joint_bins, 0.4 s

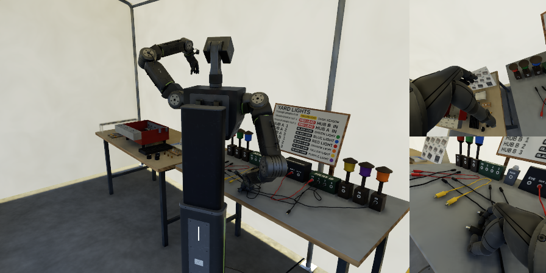R joints -44 23 -24 111 -26 -18 75, 210 -105 821, 10 50 -86, 98 -19 0, 15, tips 14 20 90, 14 59 92, 6 36 62, -8 34 55, -17 32 50. L joints -8 131 35 97 117 -70 29, 479 306 1465, 0 0 -100, -100 0 0, 81, tips 13 10 103, 18 -89 104, 3 -90 105, -11 -90 102, -24 -88 86. Torso joints 890. Base. Camera -1211 -461 1570, 89 37 -28, 38 -92 0

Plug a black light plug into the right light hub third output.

128 127 128 126 128 129 128 40 128 131 128 128 126 128 128 128 128 128 128 128 128 128 128 128 128 128 128 128 128 128 255 128 128 128 128 128 128 128 128 128 128 128 128 128 128 128 128 128 128 128
